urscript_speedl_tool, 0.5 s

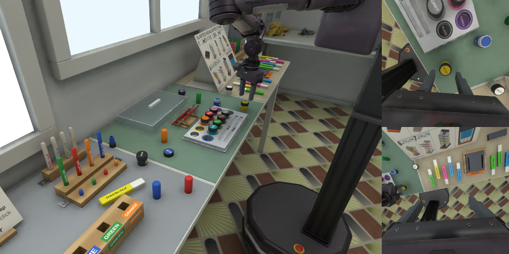R 399 172 1299, 0 100 0, 55 0 83, 110. L 261 458 1031, 0 100 -1, -55 1 84, 48. Base. Camera 529, 2 52 85, 100 -4 0

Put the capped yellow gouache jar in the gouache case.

speedl(in_tool([0.000, -0.002, 0.000, 0.00, 0.00, 0.00]), a=5) # right
rq_move(0) # right
speedl(in_tool([-0.001, 0.000, 0.013, 0.00, 0.00, 0.00]), a=5) # left
rq_move(144) # left
set_base([0.000, 0.000, 0.000])
